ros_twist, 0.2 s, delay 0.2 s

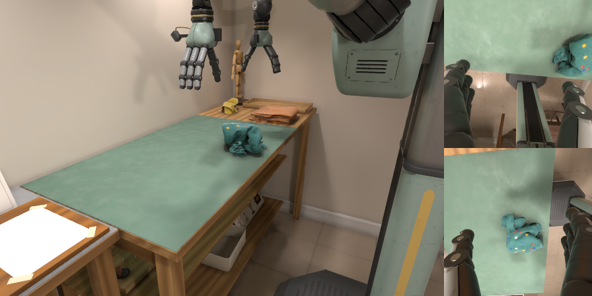R 469 -288 1104, 0 0 -100, -100 0 0, 126, tips 0 -75 145, 23 74 147, 0 74 147, -23 74 147. L 456 163 1110, 0 0 -100, 3 -100 0, 126, tips 0 76 145, 23 -74 147, 0 -74 147, -23 -74 147. Base. Camera 34 819 1207, 46 -81 -36, -87 -49 -1

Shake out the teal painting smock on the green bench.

right_twist: {linear: {x: 0.000, y: 0.000, z: 0.000}, angular: {x: 0.00, y: 0.00, z: 0.00}}
right_gripper: {position: 0.126}
right_thumb: {thumb_x: 0.000, thumb_y: 0.000, thumb_z: 0.000}
right_index: {index_x: 0.000, index_y: 0.000, index_z: 0.000}
right_middle: {middle_x: 0.000, middle_y: 0.000, middle_z: 0.000}
right_ring: {ring_x: 0.000, ring_y: 0.000, ring_z: 0.000}
left_twist: {linear: {x: -0.013, y: -0.065, z: -0.059}, angular: {x: -0.03, y: -0.01, z: 0.73}}
left_gripper: {position: 0.103}
left_thumb: {thumb_x: 0.000, thumb_y: -0.031, thumb_z: 0.002}
left_index: {index_x: 0.000, index_y: 0.033, index_z: 0.001}
left_middle: {middle_x: 0.000, middle_y: 0.033, middle_z: 0.001}
left_ring: {ring_x: 0.000, ring_y: 0.033, ring_z: 0.001}
cmd_vel: {linear: {x: 0.000, y: 0.000}, angular: {z: 0.00}}
